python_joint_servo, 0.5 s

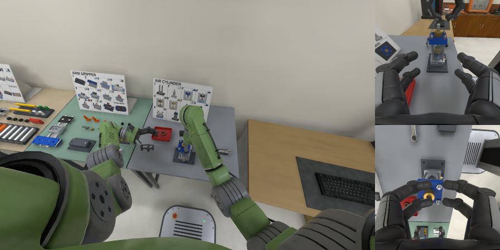R joints -34 -2 50 69 112 158 -39, 440 45 191, 0 0 -100, -100 -7 0, 17, tips 19 -16 131, 18 17 131, -18 16 131, -18 -17 131. L joints 39 19 35 15 134 -164 41, 461 259 160, 0 -97 -26, -100 0 0, 72, tips 18 44 147, 18 -44 147, -18 -43 147, -18 44 146. Torso joints 829. Base. Camera 106 13 846, 58 8 -81, 14 -99 0
right.servo_j([-0.592, -0.038, 0.867, 1.201, 1.951, 2.750, -0.675])
right.gripper.move(0.017)
right.move_thumb(0.019, -0.016, 0.131)
right.move_index(0.018, 0.017, 0.131)
right.move_middle(-0.018, 0.016, 0.131)
right.move_ring(-0.018, -0.017, 0.131)
left.servo_j([0.673, 0.331, 0.619, 0.259, 2.334, -2.870, 0.710])
left.gripper.move(0.072)
left.move_thumb(0.018, 0.044, 0.147)
left.move_index(0.018, -0.044, 0.147)
left.move_middle(-0.018, -0.043, 0.147)
left.move_ring(-0.018, 0.044, 0.146)
torso.move(0.829)
base.move(0.000, 0.000, 0.000)

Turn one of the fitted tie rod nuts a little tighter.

right.servo_j([-0.599, -0.014, 0.700, 1.338, 1.968, 2.730, -0.340])
right.move_thumb(0.019, -0.016, 0.130)
right.move_index(0.018, 0.016, 0.131)
right.move_middle(-0.018, 0.016, 0.130)
left.servo_j([0.673, 0.332, 0.618, 0.259, 2.334, -2.870, 0.710])
left.move_middle(-0.018, -0.044, 0.147)
left.move_ring(-0.018, 0.044, 0.147)
